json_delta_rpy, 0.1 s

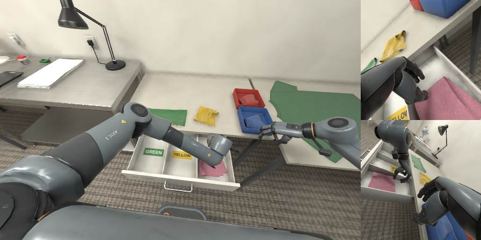R 477 -380 908, 9 16 -98, 48 86 18, 42, tips 16 17 123, 26 76 125, 6 76 125, -13 40 67. L 472 -151 767, -10 0 -99, -99 -1 10, 31, tips 16 -23 124, 26 -70 124, 6 -71 125, -13 -40 67. Base. Head 6 50. Camera 127 8 1423, 64 7 -77, 10 -99 0

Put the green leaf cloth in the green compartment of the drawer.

{"left": {"position": {"x": -0.3, "y": 0.5, "z": 5.0}, "rotation": {"roll": 0.1, "pitch": -0.5, "yaw": -0.2}, "index": {"index_x": 0.1, "index_y": -1.0, "index_z": 0.0}}}
